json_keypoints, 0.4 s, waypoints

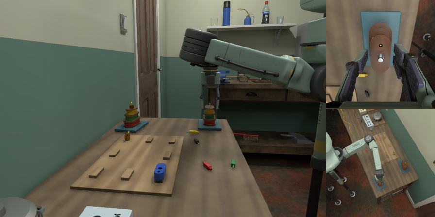R 456 -394 900, 0 0 -100, -99 16 0, 50. Base. Camera 685 650 1098, -2 -98 -20, -100 2 -1
{"arm": {"points": [456.5, -394.1, 1020.2, 491.2, -399.8, 900.1, 421.6, -388.4, 900.2]}, "base": [0.0, 0.0, 0.000]}

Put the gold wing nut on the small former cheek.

{"arm": {"points": [473.9, -384.1, 1052.5, 508.7, -389.9, 932.5, 439.1, -378.5, 932.5]}, "base": [0.1, 0.0, 0.000]}
